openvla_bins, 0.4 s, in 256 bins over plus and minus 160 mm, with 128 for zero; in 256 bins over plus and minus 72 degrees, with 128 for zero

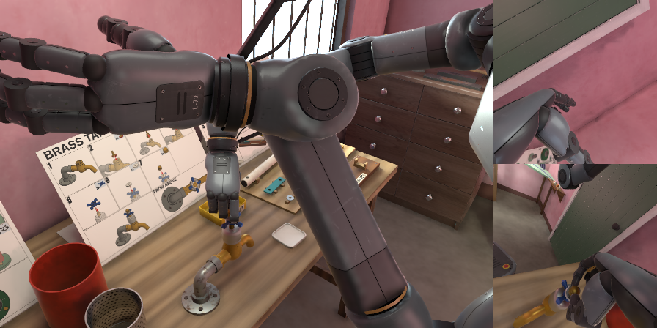R -35 109 833, 0 83 55, -3 55 -83, 5, tips 16 30 107, 25 58 109, 6 44 67, -13 40 59. L -158 -103 329, -86 -42 31, 49 -46 74, 96, tips 17 13 122, 29 -106 123, 6 -107 125, -18 -107 121. Base. Camera 721, 0 -84 -55

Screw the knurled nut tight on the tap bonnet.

128 127 129 128 191 169 0 128 129 128 128 128 128 128 128 126 128 129 127 128 128 128 128 128 128 255 128 128 128 128 128 128 128 128 128 128 128 128 128 128 128
